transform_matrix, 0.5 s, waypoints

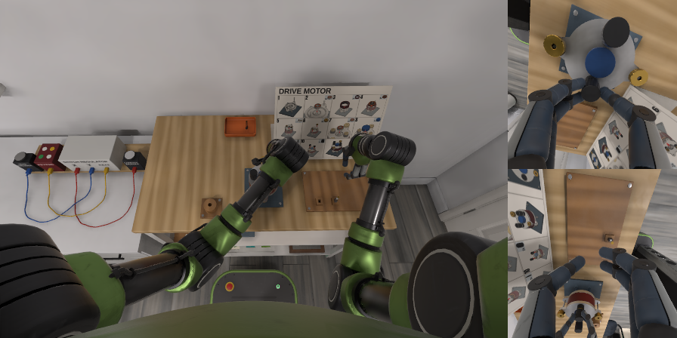R 477 -313 1042, 0 0 -100, -98 -22 0, 20, tips 0 -19 145, 12 18 146, -12 18 147. L 490 -76 993, -1 -1 -100, 96 27 -1, 18, tips 0 18 145, 12 -18 146, -12 -17 147. Base. Head 0 62. Camera 97 -1 1756, 47 0 -88, 0 -100 0
right matrix: 0.216 -0.976 -0.003 0.477 -0.976 -0.216 -0.001 -0.313 0.000 0.003 -1.000 1.042; gripper: 0.020; thumb: 0.000 -0.019 0.145; index: 0.012 0.018 0.146; middle: -0.012 0.018 0.147
left matrix: -0.268 0.963 -0.006 0.490 0.963 0.268 -0.006 -0.076 -0.004 -0.007 -1.000 0.993; gripper: 0.018; thumb: 0.000 0.018 0.145; index: 0.012 -0.018 0.146; middle: -0.012 -0.017 0.147
base: 0.000 0.000 0.000
head: -0.001 1.082

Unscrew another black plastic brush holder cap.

right matrix: 0.216 -0.976 -0.004 0.477 -0.976 -0.216 0.000 -0.314 -0.001 0.003 -1.000 1.041; index: 0.012 0.017 0.146; middle: -0.012 0.019 0.147
left matrix: -0.650 0.760 -0.006 0.490 0.760 0.650 -0.002 -0.076 0.002 -0.006 -1.000 0.993; gripper: 0.003; thumb: 0.000 0.010 0.142; index: 0.012 -0.012 0.144; middle: -0.012 -0.010 0.145
